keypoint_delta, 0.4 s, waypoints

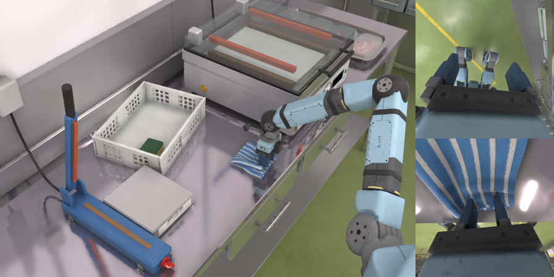R 222 1202 1246, -2 100 -5, 53 6 84, 34. L -30 1041 435, 0 100 0, -15 0 99, 94. Camera 2071, 1 66 75, 100 -1 0

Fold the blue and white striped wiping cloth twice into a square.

R500505500500500500500500500 L500500500
